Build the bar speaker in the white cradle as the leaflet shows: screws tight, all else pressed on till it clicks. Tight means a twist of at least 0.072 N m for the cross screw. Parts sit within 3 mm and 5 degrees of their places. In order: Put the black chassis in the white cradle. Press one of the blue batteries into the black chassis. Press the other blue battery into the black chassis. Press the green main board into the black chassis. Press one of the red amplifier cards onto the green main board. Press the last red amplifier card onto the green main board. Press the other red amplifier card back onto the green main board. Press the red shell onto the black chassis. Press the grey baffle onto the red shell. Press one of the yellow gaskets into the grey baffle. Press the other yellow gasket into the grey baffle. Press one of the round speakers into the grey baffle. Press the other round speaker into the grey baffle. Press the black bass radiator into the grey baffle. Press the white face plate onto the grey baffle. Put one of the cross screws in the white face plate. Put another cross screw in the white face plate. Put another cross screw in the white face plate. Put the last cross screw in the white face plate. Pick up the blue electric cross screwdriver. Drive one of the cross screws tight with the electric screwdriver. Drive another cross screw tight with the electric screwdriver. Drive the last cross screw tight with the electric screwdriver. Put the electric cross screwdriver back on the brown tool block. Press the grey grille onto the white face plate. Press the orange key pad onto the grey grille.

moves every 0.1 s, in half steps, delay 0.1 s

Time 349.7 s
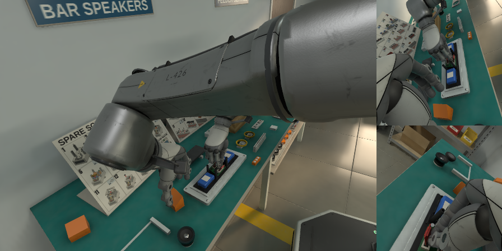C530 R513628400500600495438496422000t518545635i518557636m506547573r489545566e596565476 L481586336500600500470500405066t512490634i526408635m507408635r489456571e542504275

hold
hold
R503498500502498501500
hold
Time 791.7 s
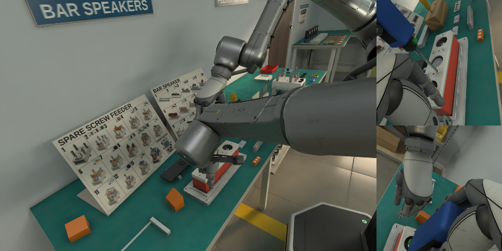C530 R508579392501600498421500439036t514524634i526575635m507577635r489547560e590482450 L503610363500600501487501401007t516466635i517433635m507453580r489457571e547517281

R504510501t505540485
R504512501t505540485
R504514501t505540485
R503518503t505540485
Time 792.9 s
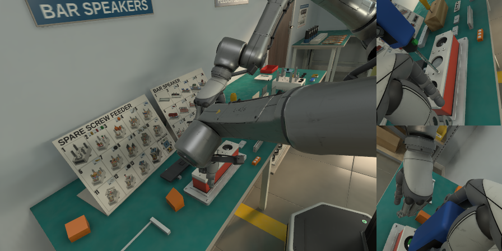C530 R508580392501600498421499439035t514524634i526575635m507577635r489547560e590482450 L503610363500600500487500401007t516466635i517433635m507453580r489457571e546517281

R504518501t504540485
Rt504540485
Rt504540485
Rt504540485
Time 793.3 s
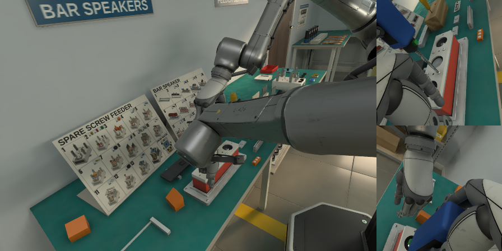C530 R508580392501600498421499439035t514524634i526575635m507577635r489547560e590482449 L503610363500600500487500401007t516466635i517433635m507453580r489457571e546517281

Rt504540485
Rt504540485
Rt504540485
Rt504540485
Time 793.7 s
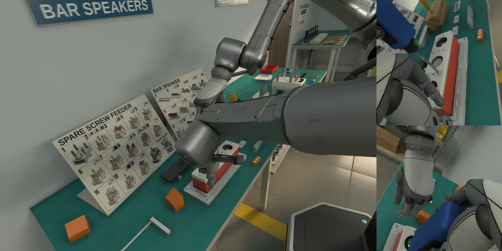C530 R508580392501600498421499439035t514524634i526575635m507577635r489547560e590483450 L503610363500600500487501401007t516466635i517433635m507453580r489457571e546517281

Rt504540485
Rt504540485
Rt504540485
Rt504540485
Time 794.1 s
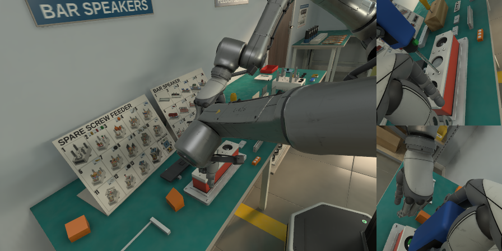C530 R508580392501600498421499439035t514524634i526575635m507577635r489547560e590483450 L503610363500600500487501401007t516466635i517433635m507453580r489457571e546517281

Rt504540485
Rt504540485m499480493
Rt504540485
Rt504540485
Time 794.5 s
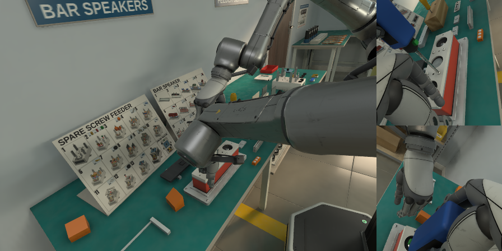C530 R508580392501600498421500439035t514524634i526575635m507577635r489547560e590483449 L503610363500600500487501401007t516466635i517433635m507453580r489457571e546517281

Rt504540485
Rt504540485
Rt504540485
Rt504540485
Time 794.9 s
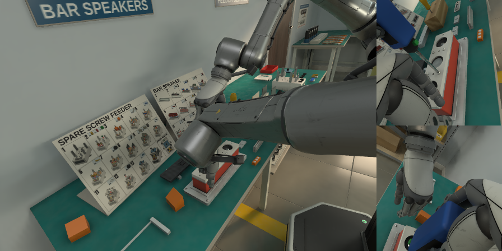C530 R508580392501600498421499439035t514524634i526575635m507577635r489547560e590483449 L503610363500600500487500401007t516466635i517433635m507453580r489457571e546517281

Rt504540485
Rt504540485
Rt504540485
Rt504540485
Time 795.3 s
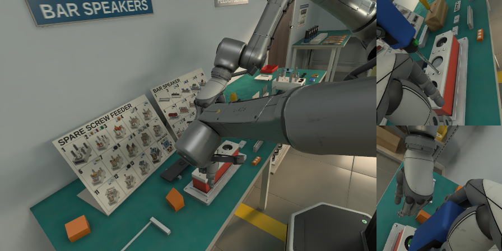C530 R508580392501600498421499439035t514524634i526575635m507577635r489547560e590483450 L503610363500600500487501401007t516466635i517433635m507453580r489457571e546517281

R504512501t504540485
R504500501t504540485
R504488501t504540485
R504482501t504540485
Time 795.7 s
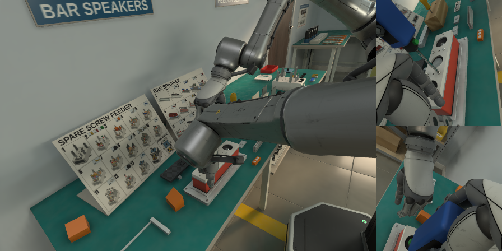C530 R508580392502600498421500439036t514524634i526575635m507577635r489547560e590482450 L502610363500600500487501401007t516466635i517433635m507453580r489457571e547517281

R504478501t504540485
Rt504540485
R504492501t504540485
Rt504540485
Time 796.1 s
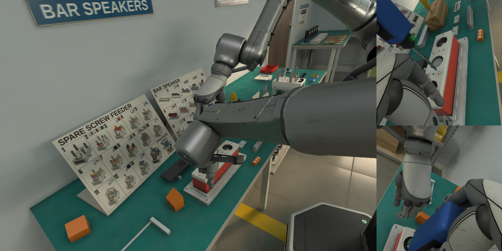C530 R508577392501600498421500439036t514524634i526575635m507577635r489547560e591481451 L503610363500600500487501401007t516466635i517433635m507453580r489457571e547517281

Rt504540485
R504498501t504540485
R504504501t504540485
R502508501t504540485
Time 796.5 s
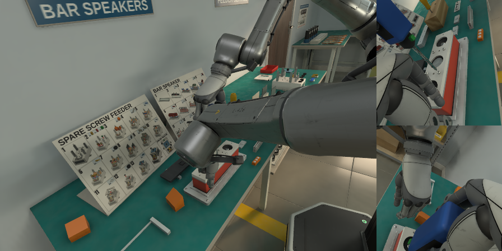C530 R508578392502600498421500439036t514524634i526575635m507577635r489547560e591482451 L503610363500600500487501401007t516466635i517433635m507453580r489457571e547517281

R502508501t504540485
R503508500t504540485
R506506500t504540485
R506506500t504540485
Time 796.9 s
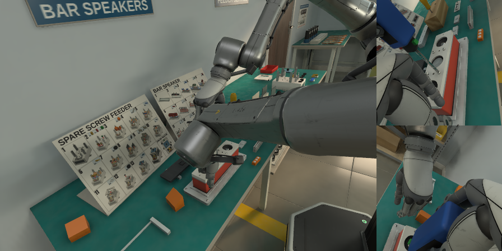C530 R508580392502600498421500439036t514525634i526575635m507577635r489547560e590482450 L503610363500600500487501401007t516466635i517433635m507453580r489457571e547517281

R504510501t504540485
R504516501t504540485
R503520500t504540485
R503524500t504540485
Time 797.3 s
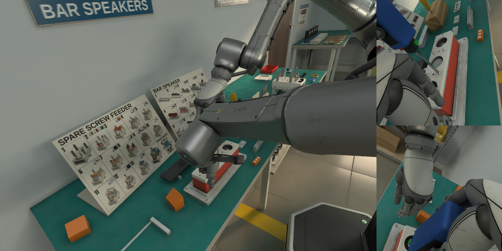C530 R508580392501600498421499439035t514525634i526575635m507577635r489547560e590483450 L503610363500600501487501401007t516466635i517433635m507453580r489457571e547517281

R503526503t504540485
Rt504540485
Rt504540485
Rt504540485
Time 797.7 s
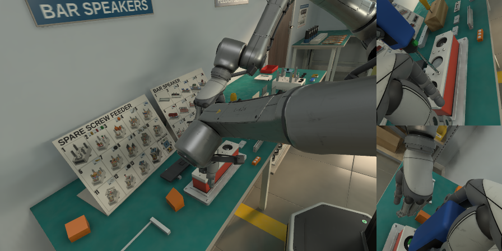C530 R508580392501600498421499439035t514525634i526575635m507577635r489547560e589483450 L503610363500600500487500401007t516466635i517433635m507453580r489457571e546517282

Rt504540485
Rt504540485
Rt504540485
Rt504540485
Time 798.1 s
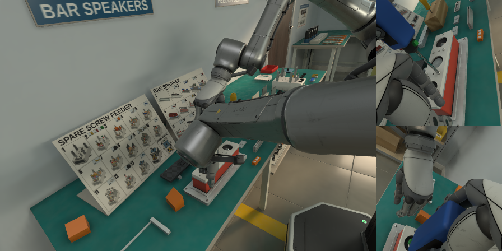C530 R508580392501600498421499439035t514525634i526575635m507577635r489547560e589483450 L503610363500600500487500401007t516466635i517433635m507453580r489457571e546517282

Rt504540485
Rt504540485
Rt504540485
R506510502t504540485
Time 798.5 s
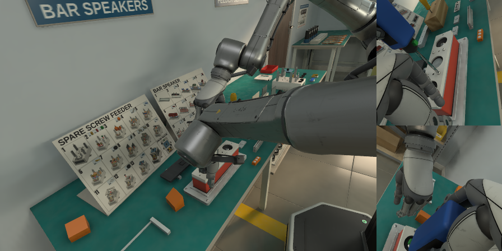C530 R508581392501600498421499439035t514524634i526575635m507577635r489547560e589483450 L503610363500600500487500401007t516466635i517433635m507453580r489457571e546517281

R506496502t504540485
R504488501t504540485
R504480501t504540485
R506480500t504540485
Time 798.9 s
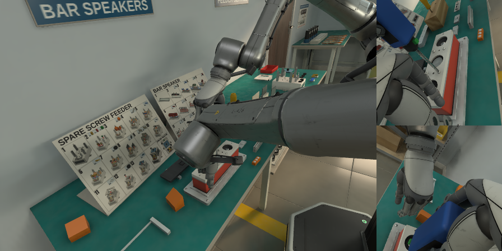C530 R508579392502600498421500439036t514524634i526575635m507577635r489547560e590483451 L502610363500600500487501401007t516466635i517433635m507453580r489457571e547517281

Rt504540485
Rt504540485
Rt504540485
Rt504540485
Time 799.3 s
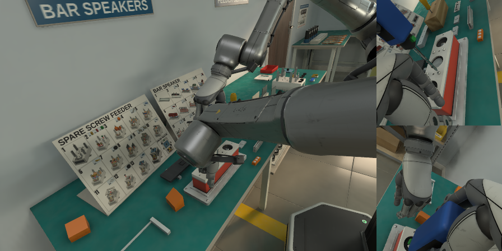C530 R508578392501600498421500439036t514524634i526575635m507577635r489547560e590482452 L503610363500600501487501401007t516466635i517433635m507453580r489457571e547517281

R504496501t504540485
R503494503t504540485
R500488506t504540485
R495486509t504540485
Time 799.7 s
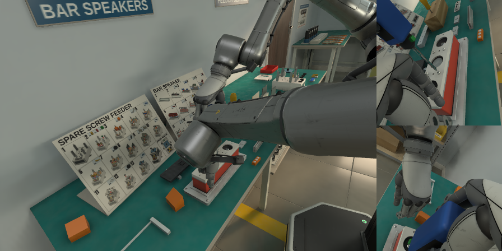C530 R507577393501600498421500439036t514524634i526575635m507577635r489547560e590482453 L503610363500600501487501401007t516466635i517433635m507453580r489457571e547517281

R487490515t504540485
R480494520t504540485
R479498521t504540485
R483498520t504540485
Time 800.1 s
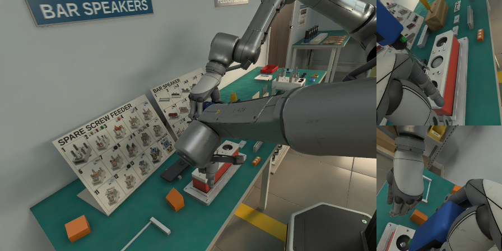C530 R503577396502600498421500439036t514524634i526575635m507577635r489547560e588487459 L502610363500600500487501401007t516466635i517433635m507453580r489457571e547517281

R488502514t504540485
R496504507t504540485
Rt504540485
Rt504540485
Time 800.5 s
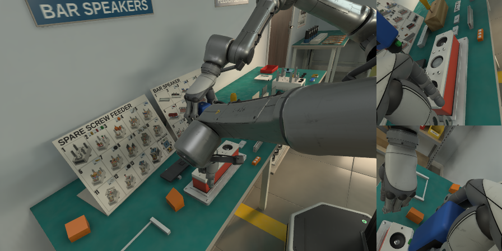C530 R501578398502600498421500439036t514524634i526575635m507577635r489547560e587490460 L503610363500600501487501401007t516466635i517433635m507453580r489457571e547517281

Rt504540485
Rt504540485
R503498500t504540485
R503500500t504540485
R503500500t504540485
R504500501t504540485
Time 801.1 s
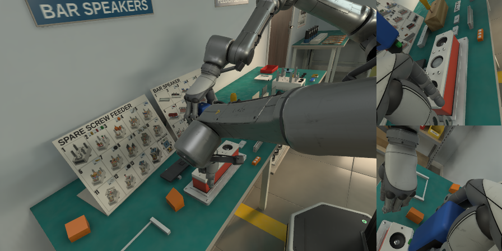C530 R501578398502600498421500439036t514524634i526575635m507577635r489547560e586490460 L503610363500600500487501401007t516466635i517433635m507453580r489457571e547517281

R504502501t504540485
R504502501t504540485
R503502500t504540485
R504502501t504540485
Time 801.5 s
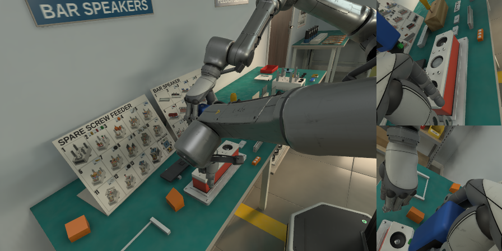C530 R501579398501600498421500439036t514524634i526575635m507577635r489547560e586490460 L503610363500600500487501401007t516466635i517433635m507453580r489457571e547517281

R506504500t504540485
R504506501t504540485
R503508500t504540485
Rt504540485
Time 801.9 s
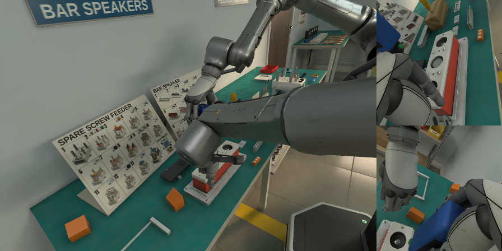C530 R501579398501600498421500439036t514524634i526575635m507577635r489547560e586491460 L503610363500600501487501401007t516466635i517433635m507453580r489457571e547517281

R504508501t504540485
Rt504540485
R504508501t504540485
Rt504540485
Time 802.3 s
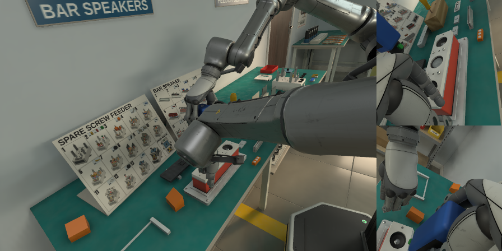C530 R501579398501600498421500439036t514524634i526575635m507577635r489547560e586491460 L503610363500600500487501401007t516466635i517433635m507453580r489457571e547517281

Rt504540485
Rt504540485
R504510501t504540485
Rt504540485
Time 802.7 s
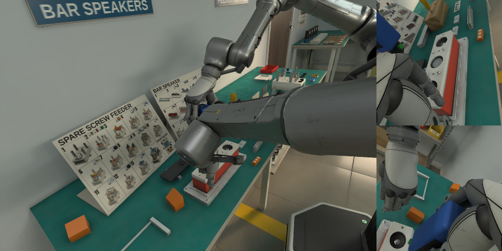C530 R501580398501600498421500439036t514524634i526575635m507577635r489547560e586491460 L503610363500600500487501401007t516466635i517433635m507453580r489457571e547517281

Rt504540485
Rt504540485
Rt504540485
R504510501t504540485
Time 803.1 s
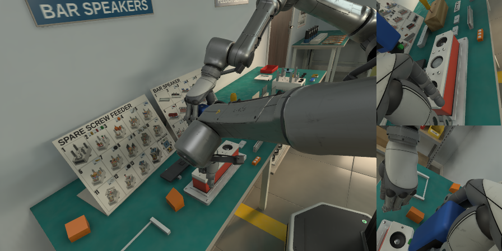C530 R501580398501600498421500439036t514524634i526575635m507577635r489547560e586491460 L503610363500600501487501401007t516466635i517433635m507453580r489457571e547517281

Rt504540485
R506512500t504540485e495506488
Rt504540485e495506488
R504514501t504540485
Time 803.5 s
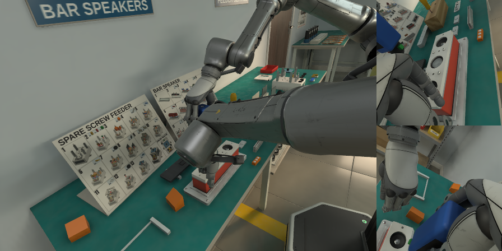C530 R501580398501600498421499439036t514524634i526575635m507577635r489547560e586490459 L503610363500600500487500401007t516466635i517433635m507453580r489457571e547517281

R504516501t504540485
Rt504540485
R504518501t504540485
Rt504540485
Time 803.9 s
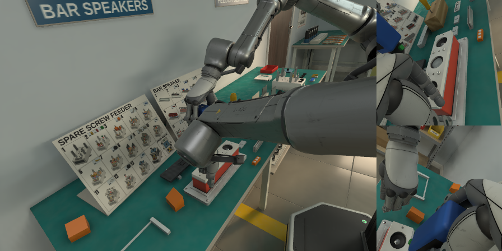C530 R501580398501600498421499439036t514524634i526575635m507577635r489547560e586490458 L503610363500600500487500401007t516466635i517433635m507453580r489457571e547517281

R504520501t504540485
Rt504540485
R506522502t504540485
Rt504540485
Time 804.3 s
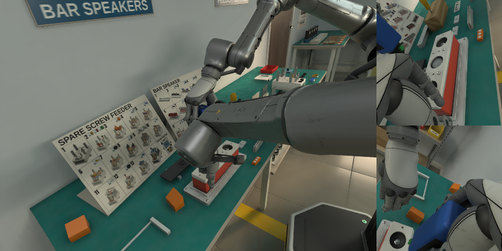C530 R501580398501600498421499439035t514524634i526575635m507577635r489547560e586491458 L503610363500600500487500401007t516466635i517433635m507453580r489457571e547517281

Rt504540485
R504522501t504540485
Rt504540485
R506522500t504540485
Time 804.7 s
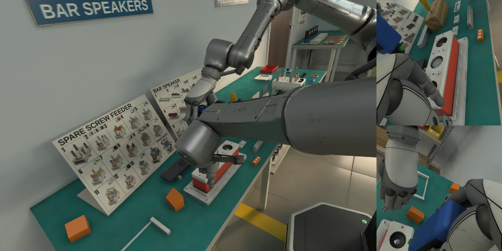C530 R501580398501600498421499439035t514524634i526575635m507577635r489547560e586491459 L503610363500600500487500401007t516466635i517433635m507453580r489457571e547517281

Rt504540485
R504522501t504540485
Rt504540485
Rt504540485
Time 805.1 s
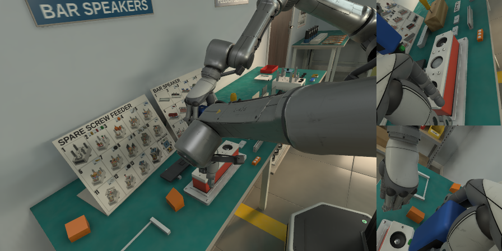C530 R501581398501600498421499439035t514524634i526575635m507577635r489547560e586491459 L503610363500600500487500401007t516466635i517433635m507453580r489457571e547517281

Rt504540485
Rt504540485
Rt504540485
Rt504540485
